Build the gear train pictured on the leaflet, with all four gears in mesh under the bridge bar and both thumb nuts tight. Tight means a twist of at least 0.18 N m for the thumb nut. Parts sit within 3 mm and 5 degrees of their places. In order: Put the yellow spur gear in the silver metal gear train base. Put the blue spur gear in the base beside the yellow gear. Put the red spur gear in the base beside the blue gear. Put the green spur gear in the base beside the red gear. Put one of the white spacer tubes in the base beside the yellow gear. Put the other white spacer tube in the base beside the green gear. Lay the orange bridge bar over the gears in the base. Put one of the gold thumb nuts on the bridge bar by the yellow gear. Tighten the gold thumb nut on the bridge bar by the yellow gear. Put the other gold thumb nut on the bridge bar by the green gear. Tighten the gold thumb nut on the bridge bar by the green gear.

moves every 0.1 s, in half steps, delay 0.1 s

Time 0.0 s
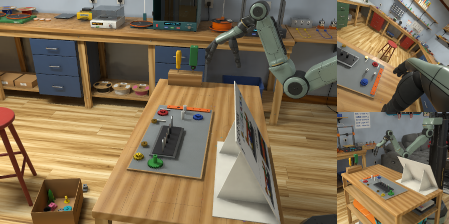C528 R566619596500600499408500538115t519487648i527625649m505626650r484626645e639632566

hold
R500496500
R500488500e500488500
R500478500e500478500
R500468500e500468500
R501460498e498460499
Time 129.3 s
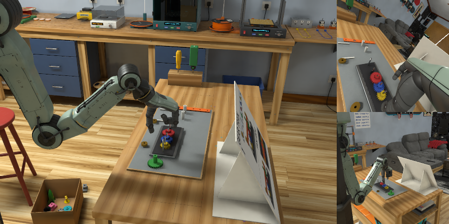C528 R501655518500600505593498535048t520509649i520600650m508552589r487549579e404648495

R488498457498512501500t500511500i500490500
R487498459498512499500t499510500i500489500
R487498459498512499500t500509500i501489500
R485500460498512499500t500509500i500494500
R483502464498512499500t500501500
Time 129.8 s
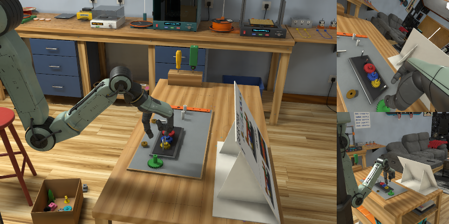C528 R497655506501600503597498524023t519525649i520583650m508552589r487549579e399649493

R487506467498512501500t500502499i500494499m500500499r500500499
R489512472498510501500t500501500i500498500m499500500r500500501
R492518479498508499500t500504500r500500501
R494526484m500500501
R497532489i500498500
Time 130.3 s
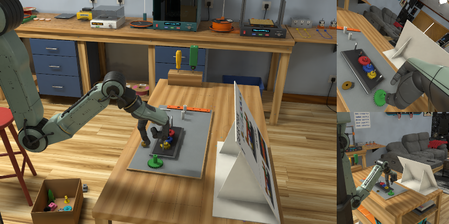C528 R494658497502600502599498514015t520531649i520578650m507552589r487549580e393650493

R500534494t500502500i500501500
R501536498i500501500
R502528501i500501500
R502518501
R500508500
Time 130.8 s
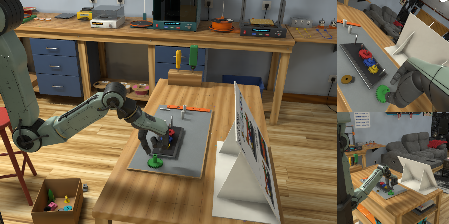C528 R494666496502600502599498514013t520533649i521579650m508552590r487549580e388650493

hold
hold
R499508502
R498516501498500499500
R498518499
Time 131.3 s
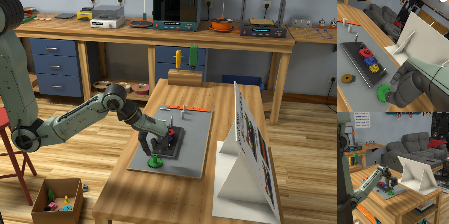C528 R494668496502600501599498514013t520533649i521579650m508552590r487549580e387650493

R498516499
R500514500
R500514500
R501512498
R501508498
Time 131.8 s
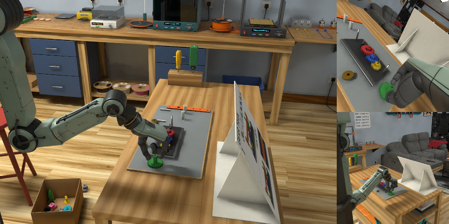C528 R493673496502600501599498514013t520533649i521579650m508552590r487549580e385651494

R501504498
hold
R500502500
hold
hold
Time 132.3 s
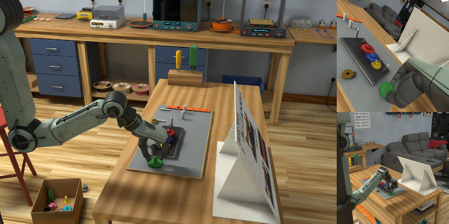C528 R494674496502600501599498514013t520533649i521579650m508552590r487549580e384651494

hold
Rt500503500i500496500
Rt500505500i501494500
Ri501494500
Rt500504500i501494500
Rt499504500i500494500
Ri500494500
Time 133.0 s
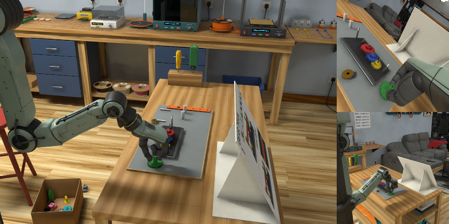C528 R494674496502600501599498514004t520538649i522572651m508552590r487549580e384651494

Rt500499500i500498499
Rt501504499i501495498m500500499r500500499
Rt501508498i501492497m500500496r500500496
Rt501511497i501490497
Rm500500496r500500496
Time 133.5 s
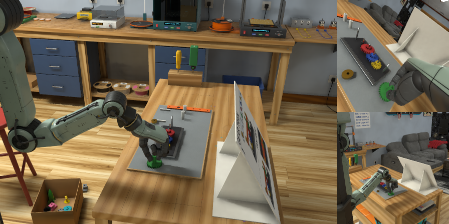C528 R494674496502600501599498514001t519539649i522568650m508552588r487549579e384651494

Rt501511497m500500496r500500497
Ri502490497m500500496r500500497
Rm500500496r500500497
Rm500500496r500501497
hold
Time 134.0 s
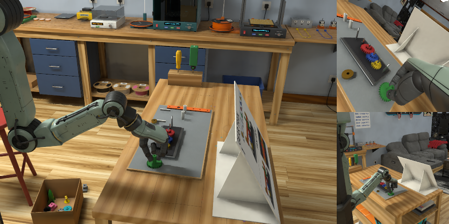C528 R494674496502600501599498514001t519540649i522568650m508552582r487549573e384651494

Rm500500497r500501497
R500498500t502509498i501491497m500501497r500501497
R500494500
R502490501i501492497m500501498r500501498
R502486501t501508497
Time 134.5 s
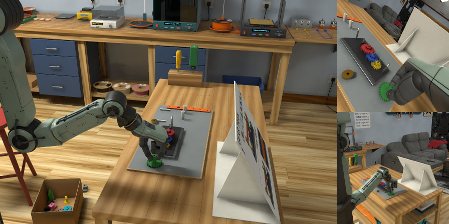C528 R494673496502600501599498514001t520540649i522568650m508553577r487551568e384651494

R500476500t501508498
R498462499i501492498
R499454498
R499452498
R500454500
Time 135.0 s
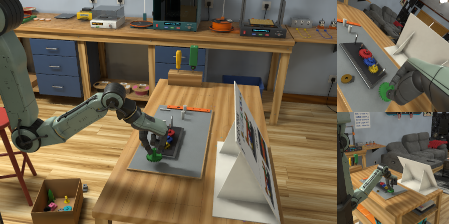C528 R494666496502600501599498514002t520540649i522568650m508554576r487551567e388650493

R505454506
R507462512502500501500
R509472519
R510484530500500500500
R514488539500502500500
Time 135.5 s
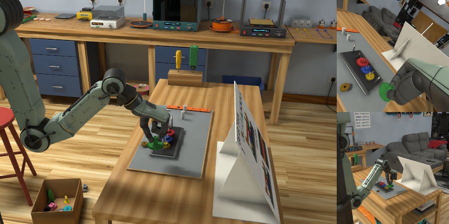C528 R495654498502600501599498514002t520540649i522568651m508554576r487551567e396650493

R516492544
R516494546500502500500
R516496546
R516496546500502500500
R513498548
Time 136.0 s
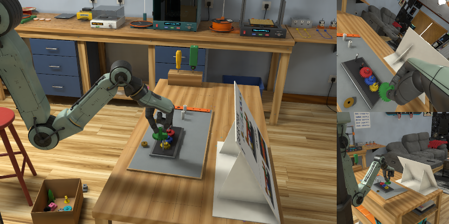C528 R499652510502600501599498512002t520540649i522568651m508554576r487551567e401649495

R513498548
R513500548
R513504548
R512504545
R510504545
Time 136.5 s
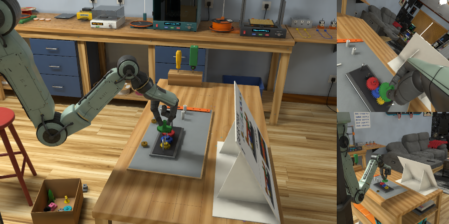C528 R503652523502600501599498511002t520540649i522568651m508554576r487551567e405648499

R510504545
R511504547
R511504547
R512508545
R509510540
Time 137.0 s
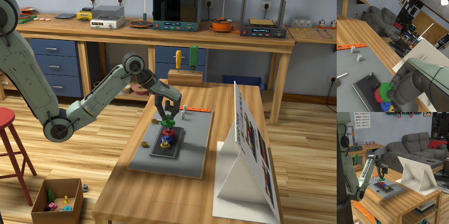C528 R506653536502600501599498511002t520540649i522568651m508554576r487551567e409646504

R506510535
R504510522
R502512509
R501510502
R500508500
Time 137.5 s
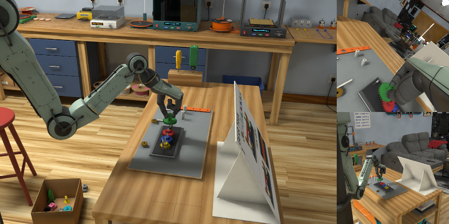C528 R508656544502600501599498511002t520540649i522568651m508554576r487551567e410646506

hold
hold
R500500500501502498500
hold
hold
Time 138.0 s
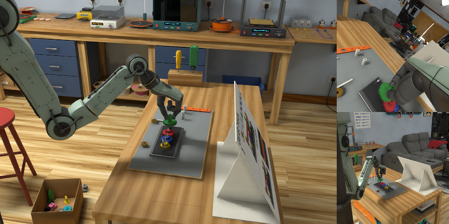C528 R508658544503600501599497511002t520540649i522568651m508554576r487551567e409646506

R500498500500498500500
R502500499501496498500
R502500499501498496500
R500502500
hold
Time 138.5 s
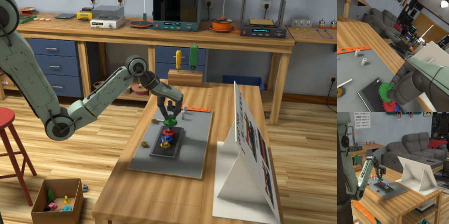C528 R508658544504600502599496512002t520540649i522568651m508554576r487551567e409646505

R500502500
R500502500
R500504500
R500504500
R500504500
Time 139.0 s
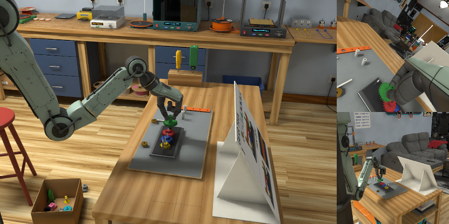C528 R508658544504600502599495512002t520540649i522568651m508554576r487551567e408646505

R500504500
R500506500
R500506500
R500504500
R500504500
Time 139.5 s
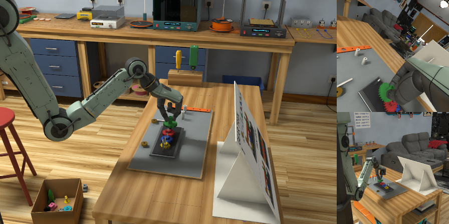C528 R508660544504600501599495512002t520540649i522568651m508554576r487551567e407647505

R500504500
hold
R500502500
hold
R500504500
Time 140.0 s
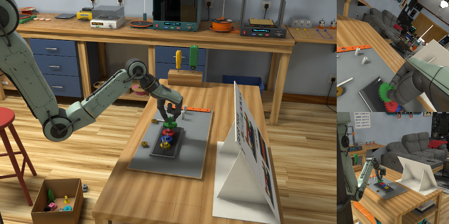C528 R508661544504600501599495512002t520540649i522568651m508554576r487551567e407647505

R500504500
R500504500
R500504500
R500504500
R500504500
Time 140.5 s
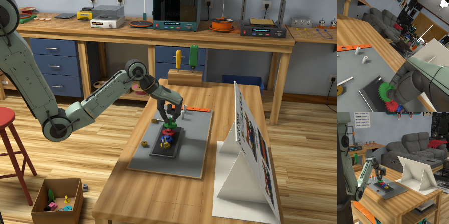C528 R508662544504600502599495512002t520540649i522568651m508554576r487551567e406647505

R500504500
hold
hold
hold
Rt501504499i500496499
Rt499500500i500499500
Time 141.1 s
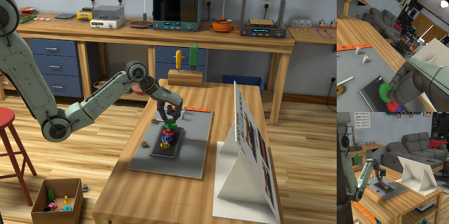C528 R508662544504600502599495512002t520540649i522568651m508554576r487551567e406647504

Rt500499500i500501500
Rt500499500
Ri500501500
Rt500499500i500501500
Rt500495500i499505500m500500501r500500501
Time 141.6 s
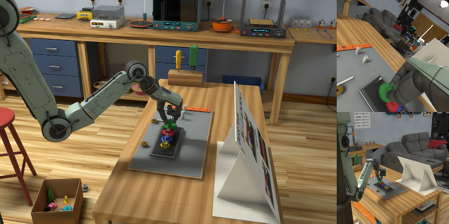C528 R508662544504600502599495512004t519538649i521570651m508554576r487551567e406647504

Rt500492499i499509499m500500502r500498506
Rt500495500m500499508
Rt500499500m500499505r500499507
Rm500499508r500499507
Rm500500506
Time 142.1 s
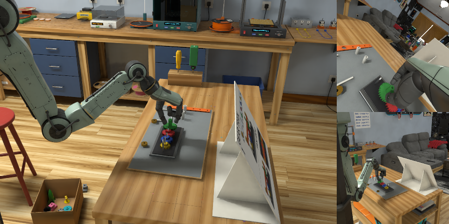C528 R508662544504600502599495512015t519532649i521579650m508553582r487549574e406647504

Rt500501500i500499500m500500506
Rr500500501
R500496500
R500490500
R502478501
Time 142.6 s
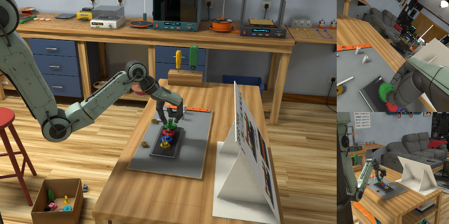C528 R508662544504600502599495512013t519533649i521579650m508552589r487548579e406647504

R501468502
R502466501
R501468498
R501478498
R500490500
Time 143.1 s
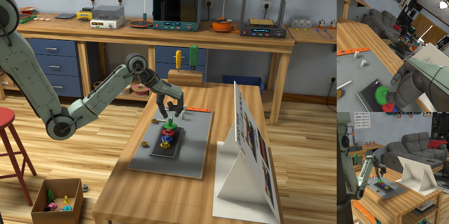C528 R509654544505600502599495512013t519533649i521579650m508552589r487548579e410646506

hold
R500500500
hold
R502500507
R509502519498500499500
R515502534494502500500
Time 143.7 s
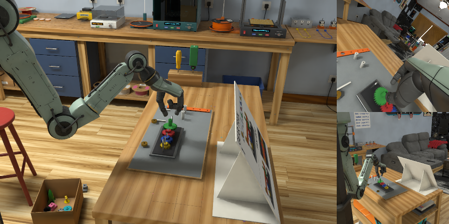C528 R509653544504600502599495512013t519533649i521579650m508552589r487548579e411645507

R520502547491504502500
R520500554492504500500
R522498554492504500500
R522498552492504500500
R520500552492504500500
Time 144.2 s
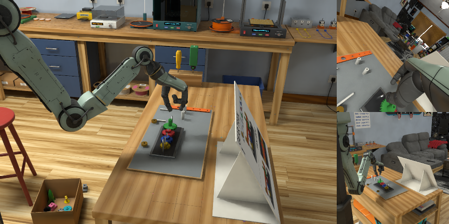C528 R514654556504600494600497509013t519533649i521579650m508552589r487548579e418641515

R520502554492504500500
R521504558492502500500
R519508556492502500500
R516512551494504500500
R514520546496502499500
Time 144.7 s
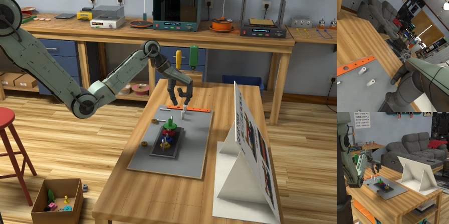C528 R520655571503599485600498506013t519533649i521579650m508552589r487548579e426635527

R511528541
R509534532
R506536523
R502532513
R500526506
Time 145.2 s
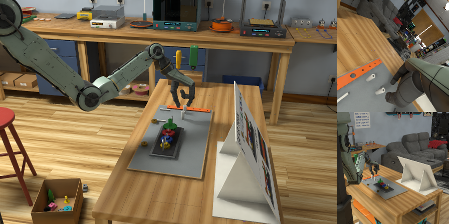C528 R523662581502599483600498505013t519533649i521579650m508552589r487548579e428631532

R499516502
R498506499
hold
hold
hold
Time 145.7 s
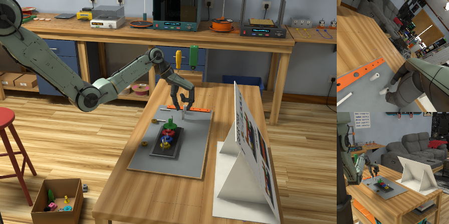C528 R523667582503599483600498505013t519533649i521579650m508552589r487548579e427632532

R501506498
R501512498500502500500
R501514498
R500514500
R500516500
R498514499
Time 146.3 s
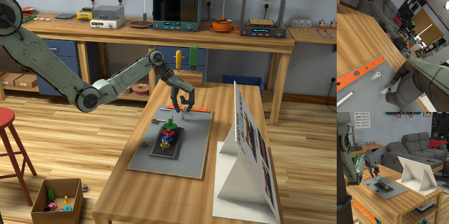C528 R523670582503599484600498504013t519533649i521579650m508552589r487548579e427632531

R498510499
R500506500
R500506500
hold
R500502500
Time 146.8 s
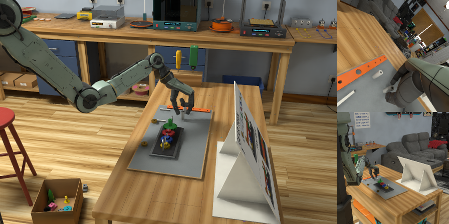C528 R523672582503599484600498504013t519533649i521579650m508552589r487548579e426632531

hold
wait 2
R500498500
R501498498
hold
hold
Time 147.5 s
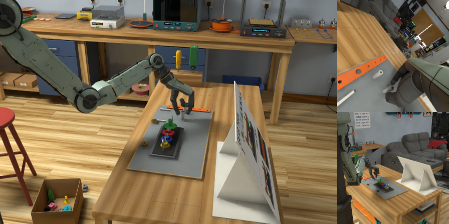C528 R523672582503599484600498504013t519533649i521579650m508552589r487548579e426632531

hold
Rt500504500i500497500
Rt500505500i500496500
Rt500505500i500495500
Rt500505500i500495500
Rt500504500i500495500
Rt500505500i501495500
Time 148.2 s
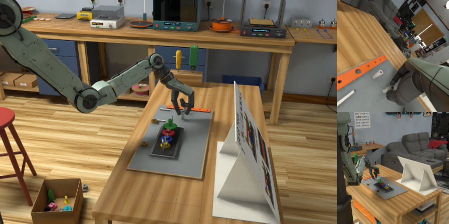C528 R523672582503599484600498504004t519539649i521573650m508552589r487548579e426633531

Rt500501500i500499500
Rt501504499i501496499r500500499
Rt501506498i501494498m500500496r500500496
hold
Rt500507498i501493498m500500496r500500496
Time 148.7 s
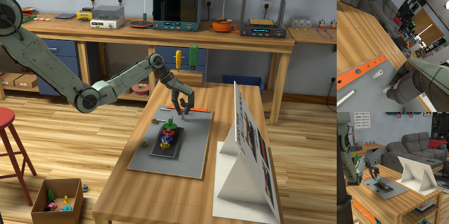C528 R523672582503599484600498504001t520542649i522571650m508552588r487548578e426633531

Rm500500496r500500497
Rm500500496r500500497
Rm500500496r500501497
hold
Rt501507498m500501497r500501498
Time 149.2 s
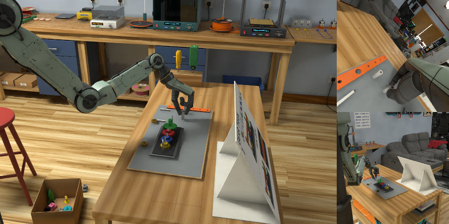C528 R523672582503599484600498504001t519542649i522571650m508553581r487549572e426633531

hold
R500496500r500501498
R499492502
R499486502
R500480500501500498500
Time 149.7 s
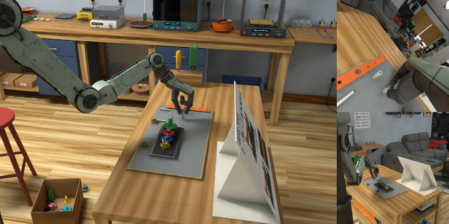C528 R523672582503599484600498504001t519542649i522571650m508554578r487550569e426632531

R500470492501500496500
R499460483501500496500
R496458472501500496500
R495462459
R494468450
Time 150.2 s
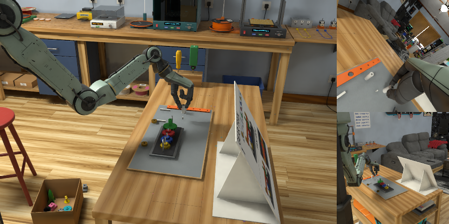C528 R522662577506599485600494504001t520542649i522571650m508554578r487551569e425634529

R492470448
R493474446
R493474446
R491480443
R490486443
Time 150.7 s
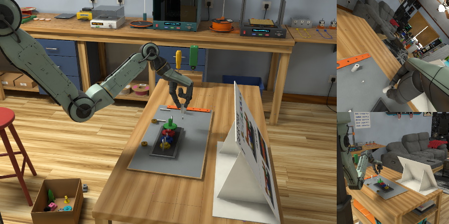C528 R520654562506599485600494504001t520542649i522571650m508554578r487551569e423637522

R487490438
R483492437
R483496437
R483496437
R482498439
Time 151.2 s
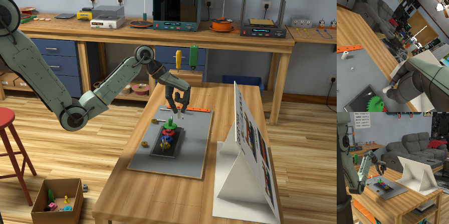C528 R517652547506599485600494504001t520542649i522571650m508554578r487551569e418642514

R484498439
R485496437
R483496437
R480496440
R474496445
